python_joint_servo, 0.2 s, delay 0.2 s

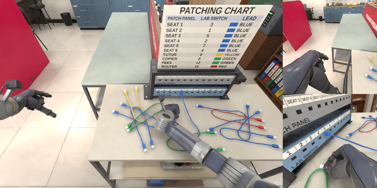R joints 29 33 -78 72 -25 -68 145, 614 -154 838, 68 23 -70, 33 -95 1, 0, tips 23 45 121, 20 54 125, 6 44 67, -9 40 59, -21 40 54. L joints 95 52 -68 114 59 -74 46, 455 369 1062, 28 -45 -85, -85 -53 0, 72, tips 15 12 123, 15 -106 124, 6 -44 74, -10 -40 66, -21 -39 60. Torso joints 634. Base. Head 0 47. Camera 110 1 1495, 68 0 -73, 0 -100 0
right.servo_j([0.504, 0.570, -1.359, 1.255, -0.438, -1.181, 2.531])
right.gripper.move(0.000)
right.move_thumb(0.023, 0.045, 0.121)
right.move_index(0.020, 0.054, 0.125)
right.move_middle(0.006, 0.044, 0.067)
right.move_ring(-0.009, 0.040, 0.059)
right.move_little(-0.021, 0.040, 0.054)
left.servo_j([1.653, 0.914, -1.190, 1.987, 1.035, -1.283, 0.801])
left.gripper.move(0.072)
left.move_thumb(0.015, 0.012, 0.123)
left.move_index(0.015, -0.106, 0.124)
left.move_middle(0.006, -0.044, 0.074)
left.move_ring(-0.010, -0.040, 0.066)
left.move_little(-0.021, -0.039, 0.060)
torso.move(0.634)
base.move(0.000, 0.000, 0.000)
head.move(-0.001, 0.820)

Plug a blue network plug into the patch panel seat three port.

right.servo_j([0.488, 0.570, -1.354, 1.234, -0.430, -1.176, 2.537])
right.gripper.move(0.021)
right.move_thumb(0.012, 0.019, 0.124)
right.move_index(0.015, 0.069, 0.125)
right.move_middle(0.006, 0.044, 0.073)
right.move_ring(-0.009, 0.040, 0.066)
right.move_little(-0.021, 0.040, 0.057)
left.servo_j([1.646, 0.917, -1.189, 1.981, 1.034, -1.282, 0.803])
left.move_ring(-0.010, -0.040, 0.067)
head.move(-0.004, 0.819)
